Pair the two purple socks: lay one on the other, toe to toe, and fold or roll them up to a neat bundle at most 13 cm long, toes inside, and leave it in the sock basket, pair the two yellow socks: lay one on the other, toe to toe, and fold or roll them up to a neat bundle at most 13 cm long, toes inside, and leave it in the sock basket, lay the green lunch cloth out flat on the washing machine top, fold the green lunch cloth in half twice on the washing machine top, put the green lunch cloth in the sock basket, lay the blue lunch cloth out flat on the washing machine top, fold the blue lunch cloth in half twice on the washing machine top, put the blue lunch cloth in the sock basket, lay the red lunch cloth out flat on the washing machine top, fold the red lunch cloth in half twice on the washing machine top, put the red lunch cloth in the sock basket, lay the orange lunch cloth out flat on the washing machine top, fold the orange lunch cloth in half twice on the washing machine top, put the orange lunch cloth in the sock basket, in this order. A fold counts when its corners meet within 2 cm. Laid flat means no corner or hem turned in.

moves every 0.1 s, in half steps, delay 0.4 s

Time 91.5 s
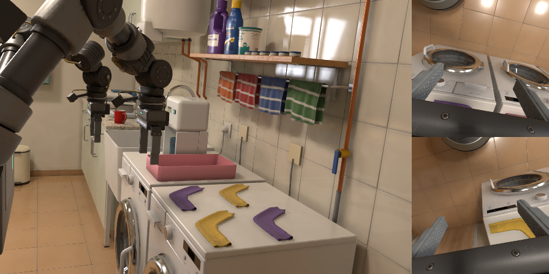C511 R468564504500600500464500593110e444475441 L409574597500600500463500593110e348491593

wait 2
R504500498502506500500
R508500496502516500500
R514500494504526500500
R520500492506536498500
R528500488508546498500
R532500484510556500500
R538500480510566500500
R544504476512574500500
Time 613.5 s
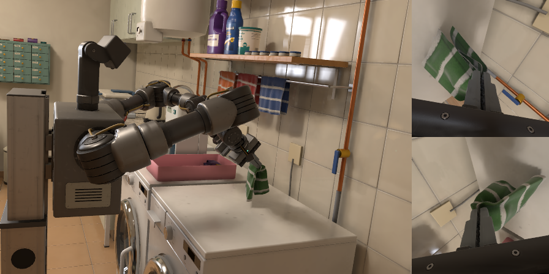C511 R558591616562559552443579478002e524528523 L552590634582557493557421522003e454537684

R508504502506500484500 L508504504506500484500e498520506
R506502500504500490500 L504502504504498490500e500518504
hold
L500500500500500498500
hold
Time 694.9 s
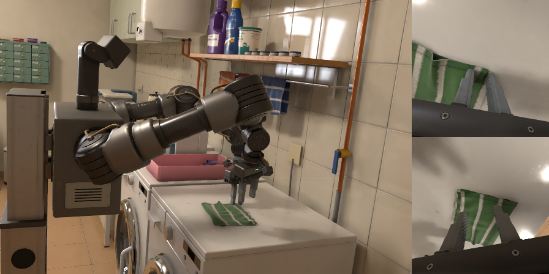C511 R542606561499598521425513435040e527520488 L541630616496599490592508538020e485539639

L492466502500500498500
L494474502
L498486502
L500494500
hold
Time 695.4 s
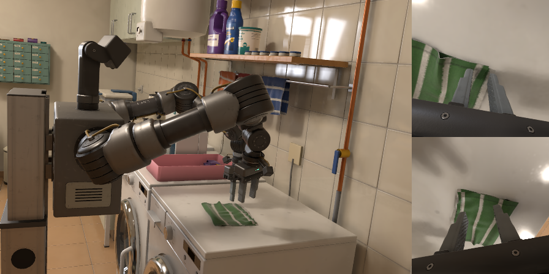C511 R542606561499598521425513435040e527520488 L539625616497600491592506538025e483534640

hold
hold
R502500500500498500500 L498498498500502498503
R504502500498494498500 L496496496502506498505
R506504502498490498500 L492494492502510496500
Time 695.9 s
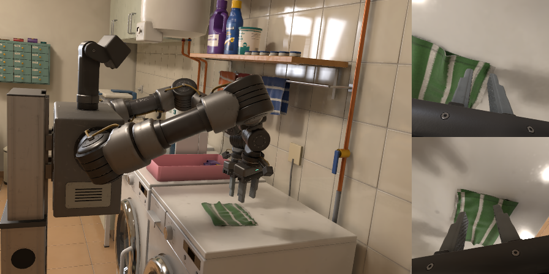C511 R542606561499598521425513435040e527520488 L539622616497600491592506538025e483532641

R508504504496486498500 L486492488502512496500
R510506504496480496500 L482488484502516494500
R512508506494476494500 L482484480504520492505
R514510506494472494500 L480482476504524492500
R516510506494470496500 L478482472504526492500
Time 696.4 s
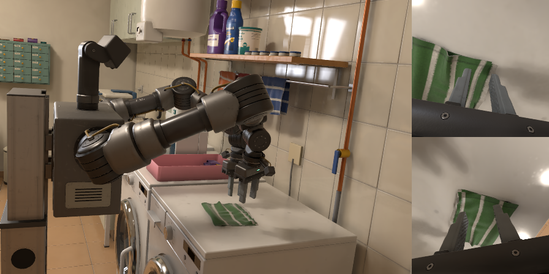C511 R544606561499598519429513430040e527520490 L537621615499600492594503533030e482530642

R516510506494468496500e494494532 L476482472504528492500
R518512508494468494503 L474482470504530492505
R516512508494468494500 L474482470504532492500
R516512508494468494500 L476484468506532492500
R514512506494470496500 L478486468506532492500e490472484
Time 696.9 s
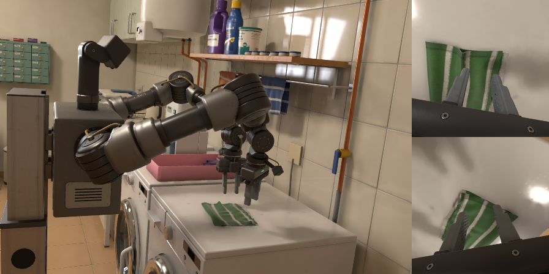C511 R547608563499599514447512416040e527520496 L533617609504600495599496515035e479525642

R512512506494472496500 L480488466504532494505e492474482
R510512504496474498500 L482490470504530496500
R508512504496476498500e506516512 L484494470504528498500
R506512504498480498500 L486500470504528498500
R504514504498482500500 L488504466504530500500
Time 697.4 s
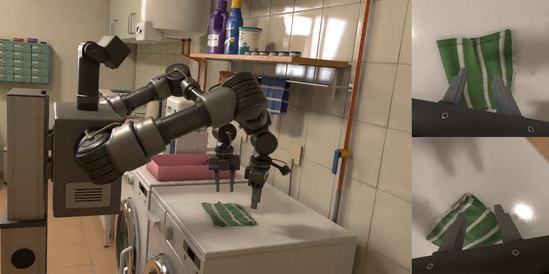C511 R551612564500600509472508404043e525519504 L527614602511599498599489487044e476519641

R502514506500482500500 L490506462504534502500
R500514508500480500500 L492510458504536502500
R500516510500480500500 L494514456506538500500
R500516510498480500500e504516516 L494516454508538500500
R500518510498482500500e506520514 L496518452508540502500
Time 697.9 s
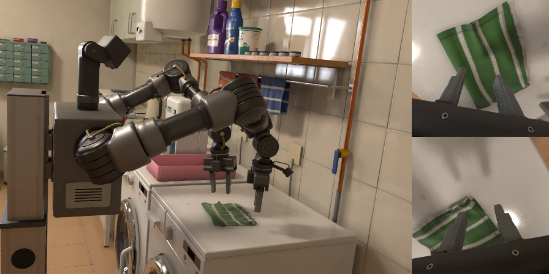C511 R553615566499600506493506400043e526522508 L523613592511599498590489459045e476515634

R498518510498482500500e506522512 L496520450508540502500
R498518510500482500500e502514514 L496520450508540502500
R498516512500482500500e500510514 L498520450510538502500
R498516510500484500500 L498520452510538502500e514522448
R498514510498486500500 L498520456508536502500e518532462
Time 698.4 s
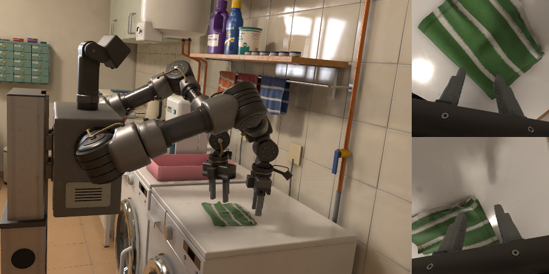C511 R552620568498600505510505401043e527526512 L522618581510600501571494430045e479516622

R500514510498488500500 L500520460506532502500e516532468
R498512510500488500500 L502518466506528500500e510524462
R498512506500490500500 L500514470506524500500e506518464
R498508504500492500500e504512504 L498510474506520500500e506516472
R498506504500494500500e506514502 L500508480504514500500e506516480
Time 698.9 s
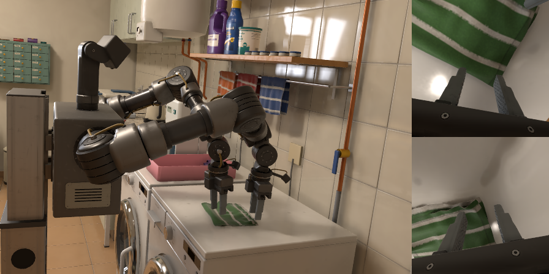C511 R552623570497600504522504403043e527528515 L521622570509599505547500412045e482520611

R500504504e506514498 L500506488502508500500e504514490
L500504496502504500500e502508496
L500500498500502500500
hold
hold
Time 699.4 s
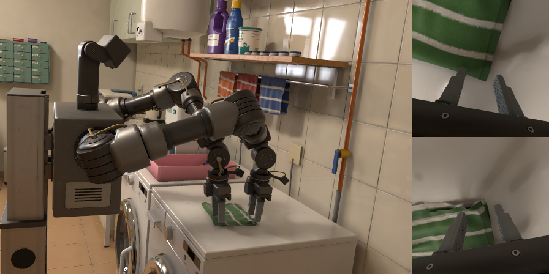C511 R552626572497600504530504405043e528531517 L521625563510599508531505405045e484525603

hold
R500504500 L500504502
R498506500 L500506502
R498512500 L500512502
R498514500 L500514502
R500518498 L502518502
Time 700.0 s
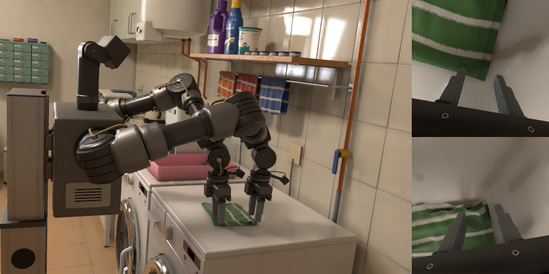C511 R552626572497600504529504405043e528532517 L521625563510599508530505405045e484526603

R500516498 L502516502e508520504
R500514500 L502514502e510524508
R500508502500500500495 L500508502500500500495e508518508
R498504504 L500504504e504510504
R498502504500500500491 L498502506502500500490
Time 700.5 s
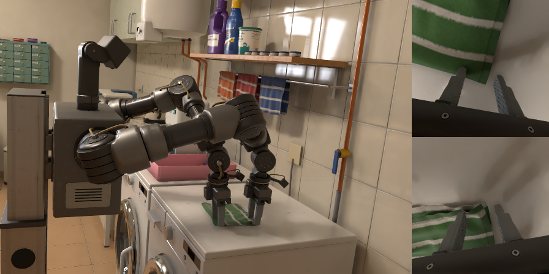C511 R552629572497600504529504405043e528534517 L522628563510599508530505405045e485528603

R496500504502500500500 L498500506
R498500504502500500494 L498500506502500500495
R498500506502500500500 L498500506
R498500506502500500495 L498500506502500502493
R498500506 L498500506
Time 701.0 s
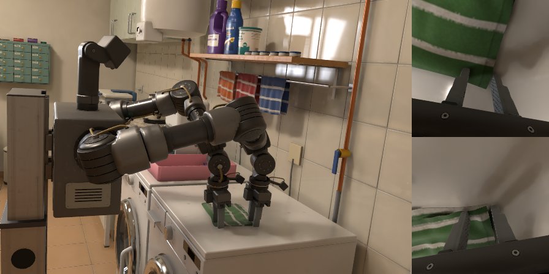C511 R552631573497600504529504405034e529535518 L522631564510599509530505405035e487532605

R498500506502500502495 L498500506504500502496
R498500506504500502500 L498500506
R498500506504500502495 L498500506504500500494
R498500506506500502500 L498500506506500500500
R498500508506500502496 L496500506506500502497
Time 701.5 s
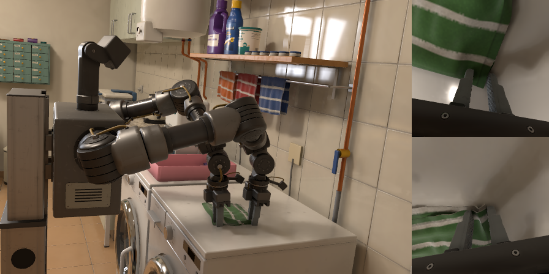C511 R551631574497600505530506405023e529535518 L521631566509599510530507405023e487532605

R498500506 L498500504504500502500
R498502506502500500496 L498500506502500502497
R498502506502500500500 L498500506502500500500
R498502506 L498504508
R498502506 L498504506
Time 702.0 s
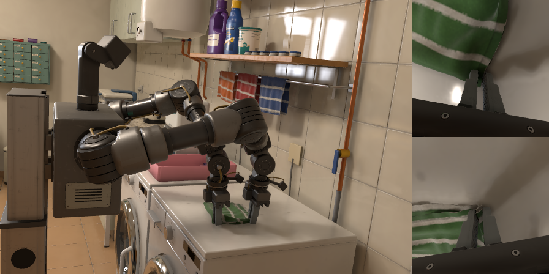C511 R551631576495599510529511405010e530536516 L521630567508599515530512405010e486532603

R498502506 L498504506
L498504506500500500490
L500504504
hold
hold
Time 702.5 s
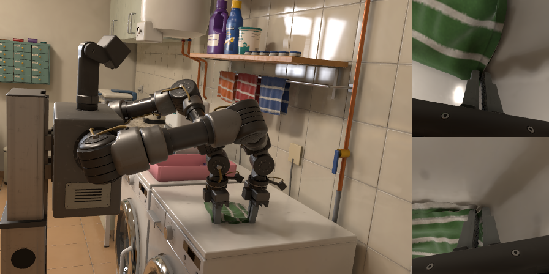C511 R550631577495599511529512405008e530537516 L520630568508598516530513405006e486531603

hold
R502500502 L500502502
R500496504498500500500 L500498502498500500500
R500490506 L500494504496500500500
R498484508496500500500 L498488506494500500500
R498478510496500498500 L498482508494500500500
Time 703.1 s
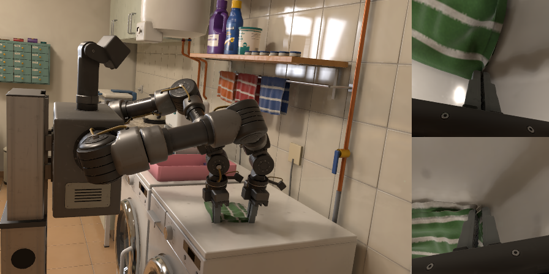C511 R550631577495599511529512405008e530537516 L520630569508598516530513405003e486531604

R496476510496500498500 L498478510494500498500
R496478510496500498500 L498478510494500498500
R496480512494500500500 L498480510494498498500
R496480516496500498500 L496482512494500498500
R494480518496500498500 L496480518494500496500
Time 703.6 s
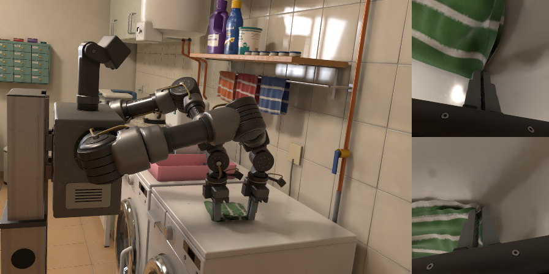C511 R550627579495600508529509405007e528534520 L520627570508599512529509405003e485528609

R492480522496500496500 L492478522492500496500
R492480528496500496500 L492478526492500496500
R492478530496500496500 L492478532492500494500
R490478530496500496500 L492480532494500494500
R492482528496500496500 L490482530494500496500
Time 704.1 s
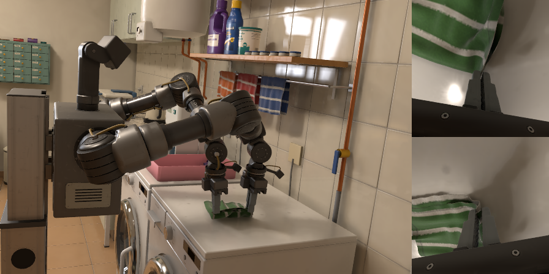C511 R548622583497600505529505405007e524531526 L519622574511599507530503405003e484524618

R492484526498500496500 L492484524494500496500
R494488518498500496500 L494488518
R498492512 L496492514498498498500
L498496506
R500498502
